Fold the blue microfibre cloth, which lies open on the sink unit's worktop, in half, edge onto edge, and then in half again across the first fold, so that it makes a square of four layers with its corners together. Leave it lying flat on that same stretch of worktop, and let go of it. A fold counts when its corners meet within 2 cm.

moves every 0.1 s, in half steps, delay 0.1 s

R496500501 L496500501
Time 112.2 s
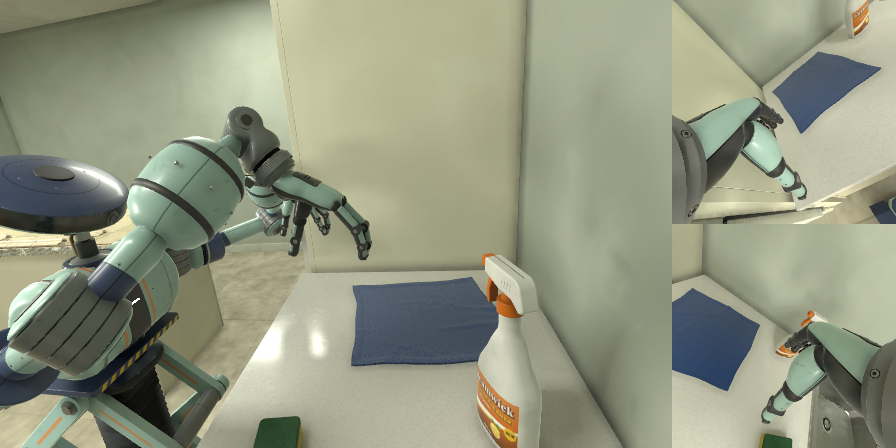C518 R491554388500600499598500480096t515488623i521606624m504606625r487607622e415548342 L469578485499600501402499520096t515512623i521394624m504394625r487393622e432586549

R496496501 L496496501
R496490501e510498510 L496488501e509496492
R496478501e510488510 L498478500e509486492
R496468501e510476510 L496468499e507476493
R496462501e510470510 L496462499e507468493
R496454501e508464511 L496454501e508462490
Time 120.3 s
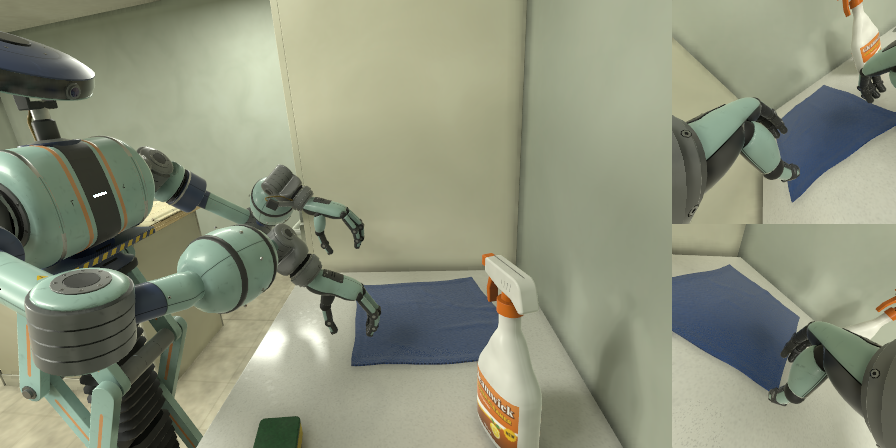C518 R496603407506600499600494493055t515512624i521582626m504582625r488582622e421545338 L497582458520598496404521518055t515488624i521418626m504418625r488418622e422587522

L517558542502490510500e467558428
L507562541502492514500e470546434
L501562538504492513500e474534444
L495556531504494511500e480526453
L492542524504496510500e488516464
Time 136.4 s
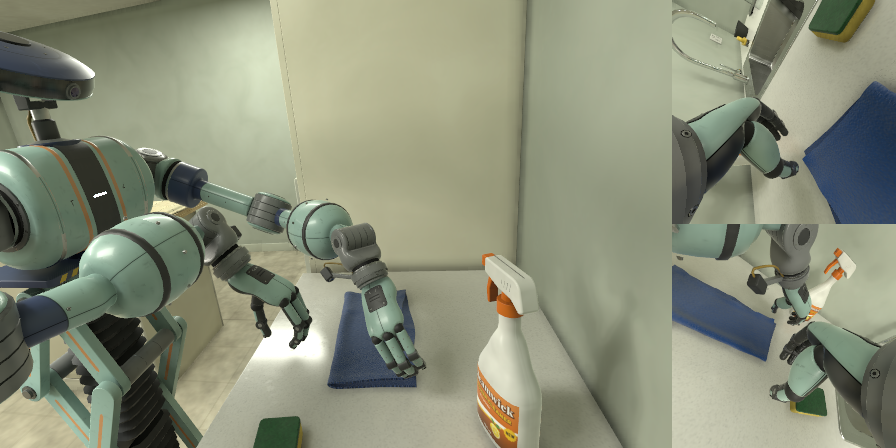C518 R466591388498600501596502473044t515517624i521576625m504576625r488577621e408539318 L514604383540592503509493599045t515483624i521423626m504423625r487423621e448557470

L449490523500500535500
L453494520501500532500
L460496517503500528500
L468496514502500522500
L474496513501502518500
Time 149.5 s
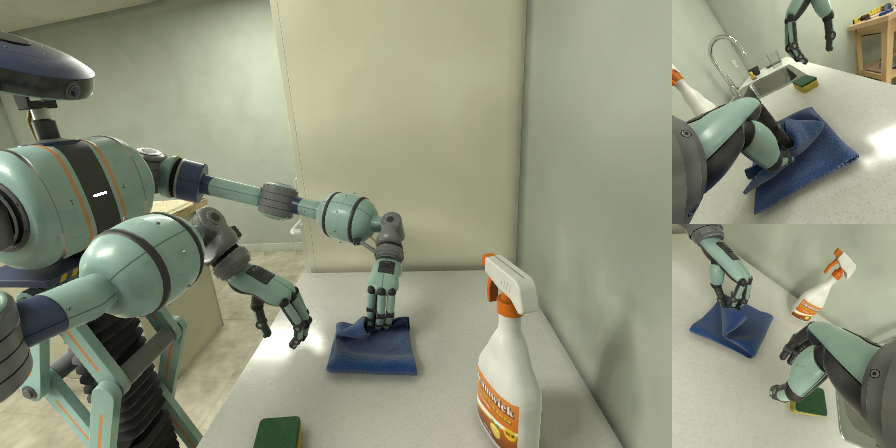C518 R466591388498600501596502473044t515517624i521576625m504576625r488577621e408539318 L507610418478595478514525596000t515469624i521453624m503455625r487453622e451555487

hold
hold
hold
hold
hold
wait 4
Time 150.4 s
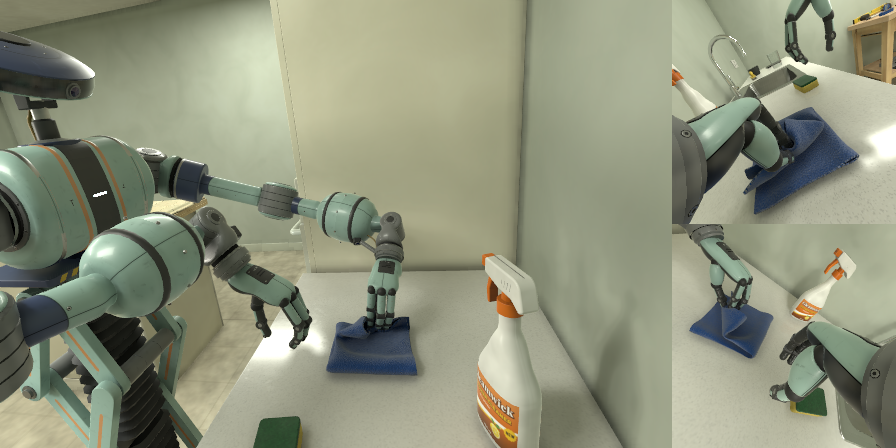C518 R466591388498600501596502473044t515517624i521576625m504576625r488577621e408539318 L507610418478595478514525596000t515469624i521453624m503455625r487453622e451555487

hold
hold
hold
hold
hold
hold
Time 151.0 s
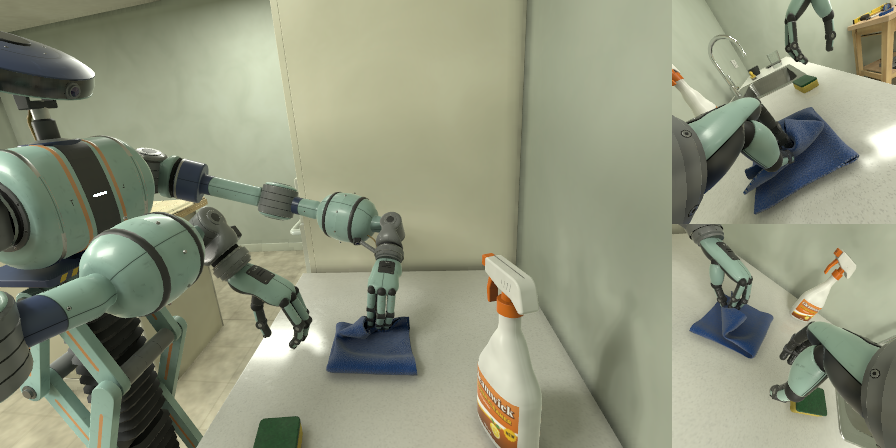C518 R466591388498600501596502473044t515517624i521576625m504576625r488577621e408539318 L507610418478595478514525596000t515469624i521453624m503455625r487453622e451555487

hold
hold
hold
hold
hold
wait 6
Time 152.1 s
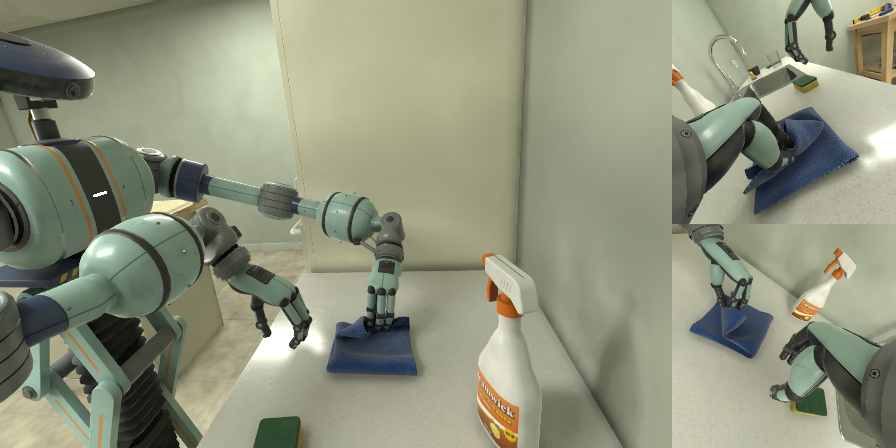C518 R466591388498600501596502473044t515517624i521576625m504576625r488577621e408539318 L507610418478595478514525596000t515469624i521453624m503455625r487453622e451555487

hold
hold
hold
hold
Lt504467486
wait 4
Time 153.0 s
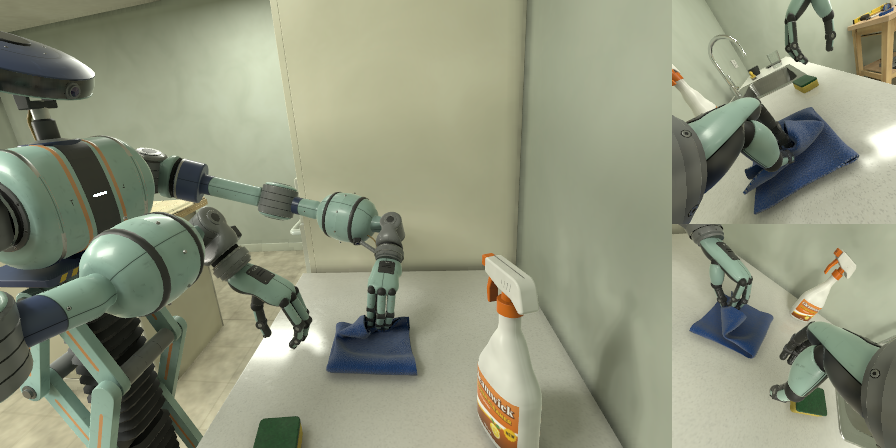C518 R466591388498600501596502473044t515517624i521576625m504576625r488577621e408539318 L507610418478595478514525596000t515469624i521453624m503455625r487453622e451555487

hold
hold
hold
hold
hold
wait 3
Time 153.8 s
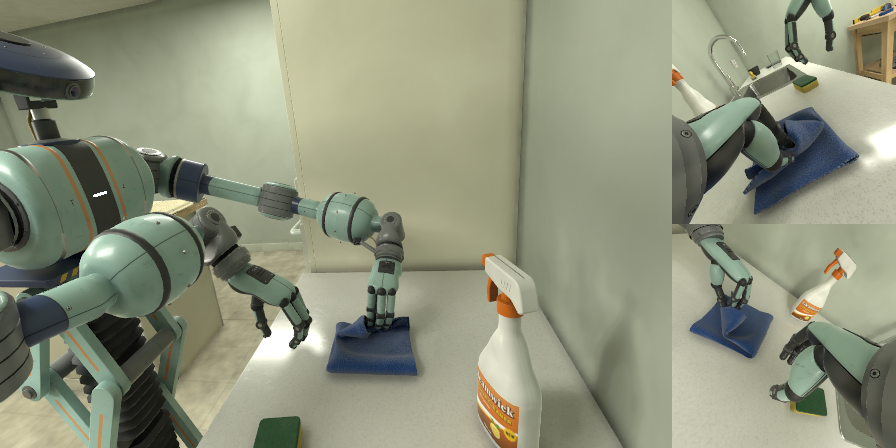C518 R466591388498600501596502473044t515517624i521576625m504576625r488577621e408539318 L507610418478595478514525596000t515469624i521453624m503455625r487453622e451555487

hold
hold
hold
hold
hold
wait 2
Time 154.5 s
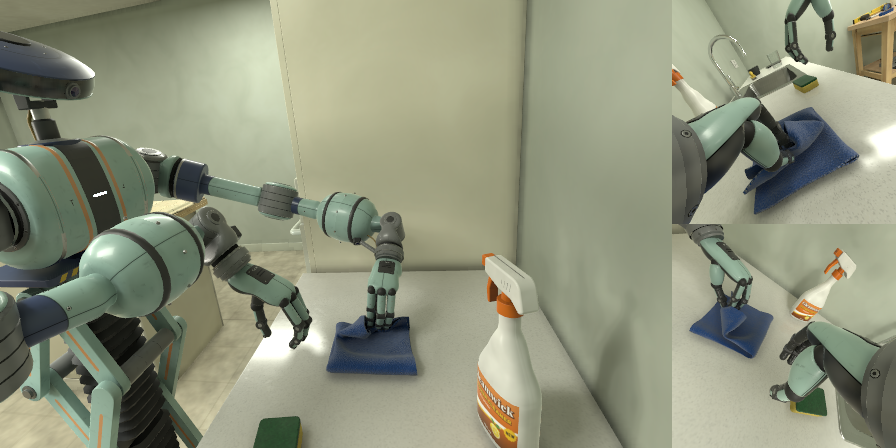C518 R466591388498600501596502473044t515517624i521576625m504576625r488577621e408539318 L507610418478595478514525596000t515469624i521453624m503455625r487453622e451555487

hold
hold
hold
hold
hold
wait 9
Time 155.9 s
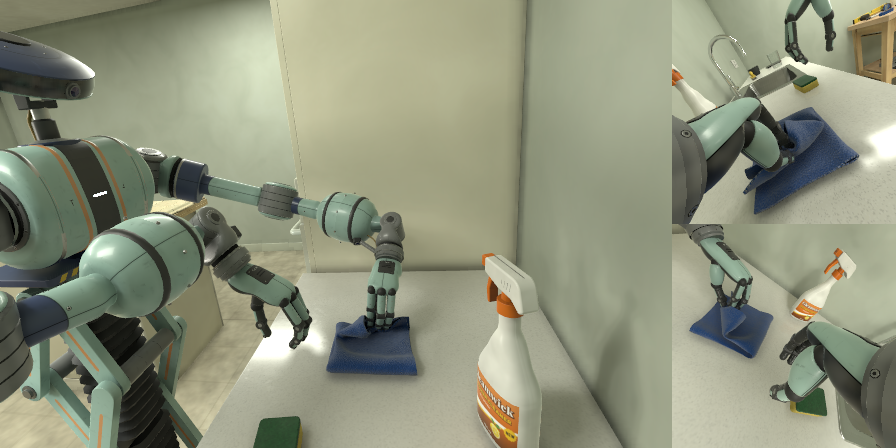C518 R466591388498600501596502473044t515517624i521576625m504576625r488577621e408539318 L507610418478595478514525596000t515469624i521453624m503455625r487453622e451555487

hold
hold
hold
hold
hold
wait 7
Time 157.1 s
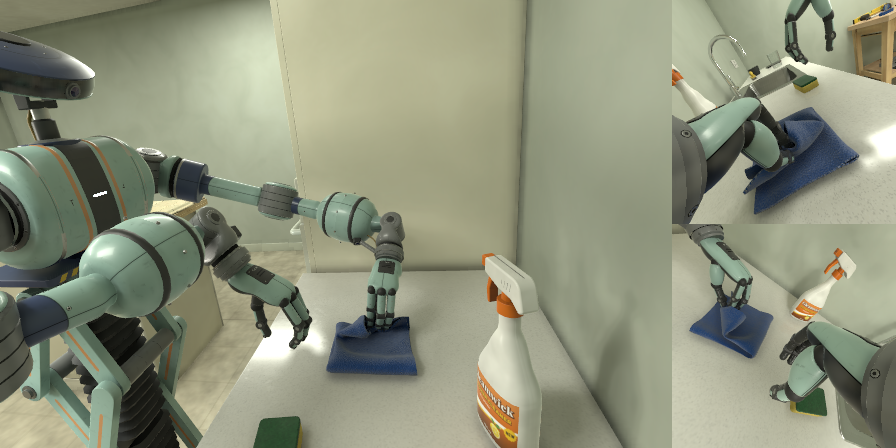C518 R466591388498600501596502473044t515517624i521576625m504576625r488577621e408539318 L507610418478595478514525596000t515469624i521453624m503455625r487453622e451555487

hold
hold
hold
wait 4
L485492505i498517491m502507495
Lt502479493i499505498m501497499r499492501
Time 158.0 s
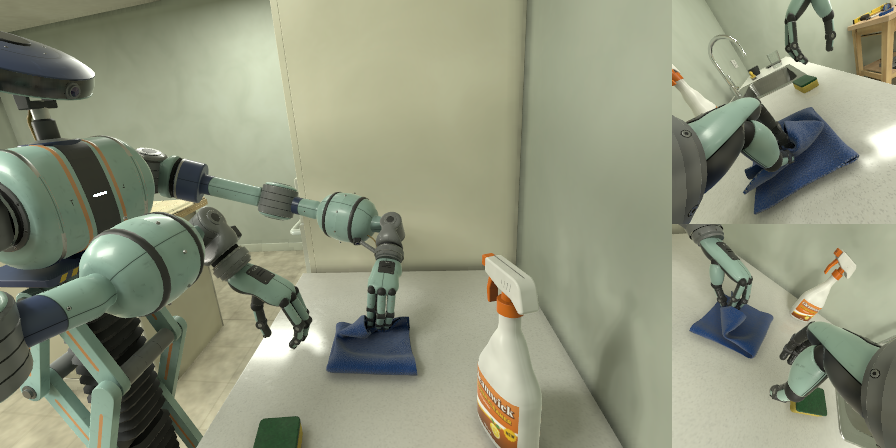C518 R466591388498600501596502473044t515517624i521576625m504576625r488577621e408539318 L507610418478595478514525596000t515469624i521453624m503455625r487453622e451555488

L487492508502500500500t501500499i500485502m500480502r498476502
L488492512506500499500t500514500i500475501m500471501r499476500
L487492518512500500500t500519501i500473499m501475501r501481499
L484492527521500503500t500515501i500482499m501486499r502490498
L481490532527500505500t500505500i500493499
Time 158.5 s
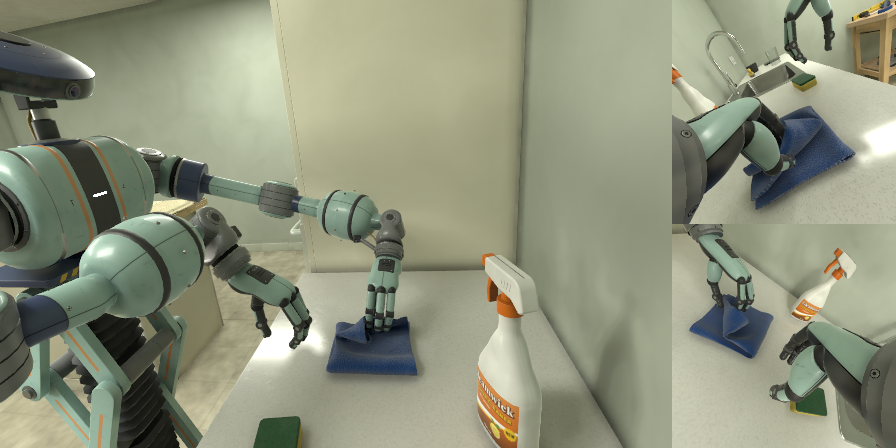C518 R466591388498600501596502473044t515517624i521576625m504576625r488577621e408539318 L507610421477596485514519597040t515481624i521426625m504425626r486426622e452553489

L479488534532502507500i500499500m500499500
L476488537532502509500r500499500
L474486535532500511500
L471482529532498511500
L471474521528498509500
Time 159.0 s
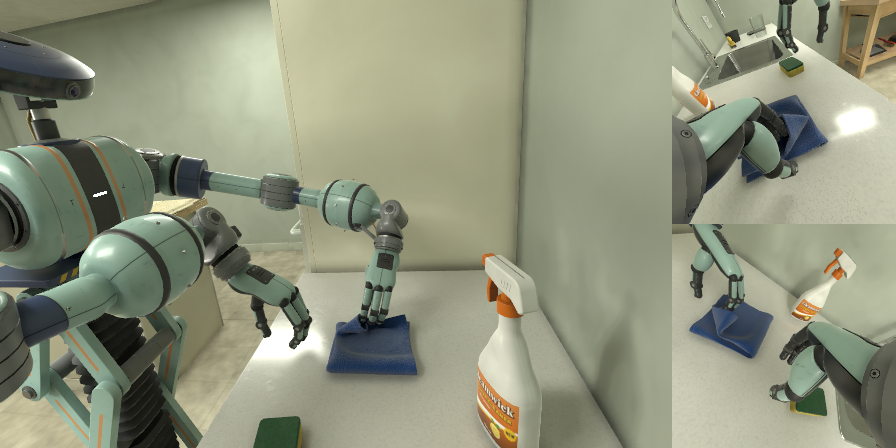C518 R466591388498600501596502473044t515517624i521576625m504576625r488577621e408539318 L504608430469594512515492599045t515483624i521423625m504423626r487423621e454547487

L477458510521500504500
L483438497514500500500e508462452
L490424479503500495500e506454454
L496420466492502491500
L499426462486502490500
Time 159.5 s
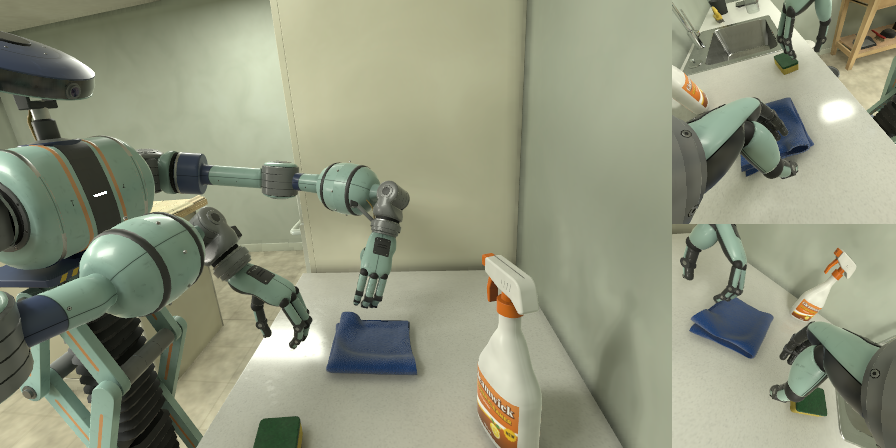C518 R466591388498600501596502473044t515517624i521576625m504576625r488577621e408539318 L503594429468592524514480597045t515483624i521423625m504423626r487423621e455537487

L502438463482502491500
L499458472483500493500
L495474481487500496500
L493486493
hold
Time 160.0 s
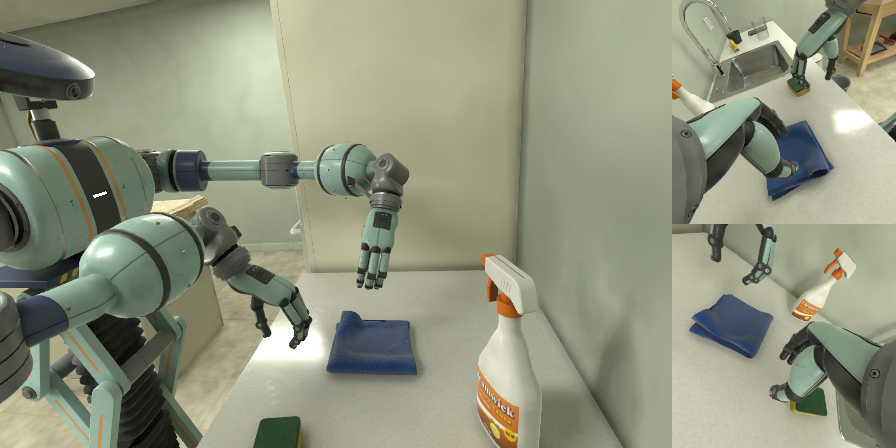C518 R466591388498600501596502473044t515517624i521576625m504576625r488577621e408539318 L505582420474596512515492599045t515483624i521423625m504423626r487423621e456534486

hold
hold
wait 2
L490500504
hold
hold
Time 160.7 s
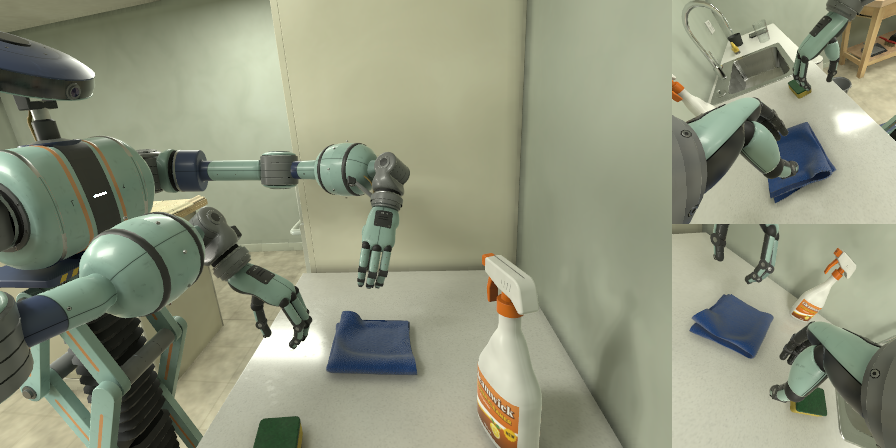C518 R466591388498600501596502473044t515517624i521576625m504576625r488577621e408539318 L505582420474596512515492599045t515483624i521423625m504423626r487423621e456534485

hold
hold
hold
hold
hold
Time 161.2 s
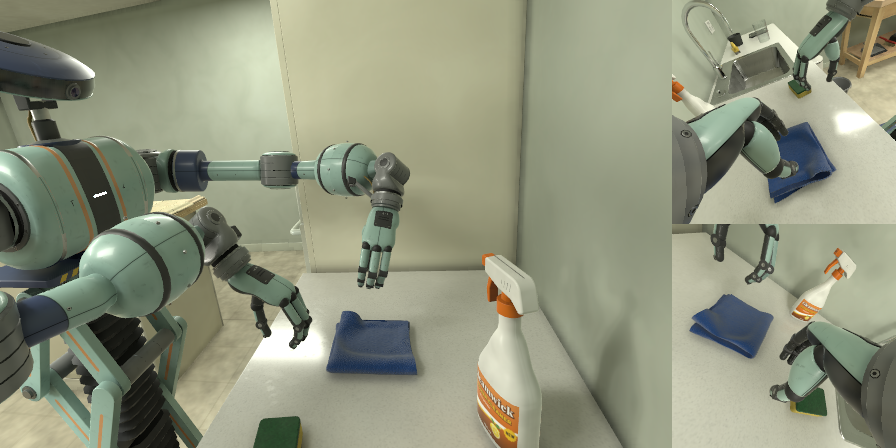C518 R466591388498600501596502473044t515517624i521576625m504576625r488577621e408539318 L505582420474596512515492599045t515483624i521423625m504423626r487423621e456534485

hold
hold
hold
hold
hold
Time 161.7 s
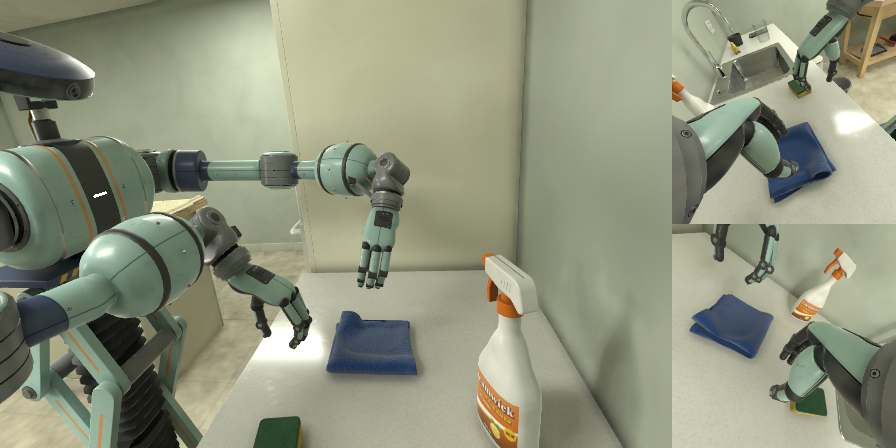C518 R466591388498600501596502473044t515517624i521576625m504576625r488577621e408539318 L505582420474596512515492599045t515483624i521423625m504423626r487423621e456534485

done
